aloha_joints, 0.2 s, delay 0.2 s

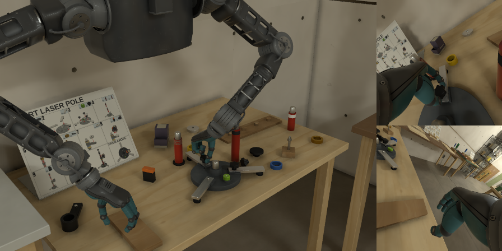R joints -20 82 -35 121 30 -14 22, 300 -308 122, 0 0 -100, 75 67 0, 48, tips 15 15 124, 21 78 126, 4 78 125, -12 79 121. L joints 28 51 -95 115 67 -67 -102, 97 171 51, 0 0 -100, 97 24 0, 10, tips 3 -28 124, 28 -61 126, 7 -44 70, -10 -42 61. Torso joints 449. Base. Camera 1099 -698 805, -71 56 -42, 63 78 -2
[0.489, 0.896, -1.666, 2.008, 1.170, -1.161, -1.772, 0.10, 0.003, -0.028, 0.124, 0.028, -0.061, 0.126, 0.007, -0.044, 0.070, -0.010, -0.042, 0.061, -0.348, 1.434, -0.616, 2.114, 0.519, -0.252, 0.376, 0.50, 0.015, 0.015, 0.124, 0.021, 0.078, 0.126, 0.004, 0.078, 0.125, -0.012, 0.079, 0.121, 0.449, 0.000, 0.000, 0.000]

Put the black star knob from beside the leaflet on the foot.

[0.488, 0.894, -1.667, 2.006, 1.170, -1.160, -1.774, 0.10, -0.004, -0.028, 0.124, 0.033, -0.063, 0.125, 0.007, -0.044, 0.070, -0.010, -0.042, 0.061, -0.348, 1.434, -0.616, 2.114, 0.519, -0.253, 0.377, 0.50, 0.015, 0.015, 0.124, 0.021, 0.078, 0.126, 0.004, 0.078, 0.125, -0.012, 0.078, 0.121, 0.449, 0.000, 0.000, 0.000]
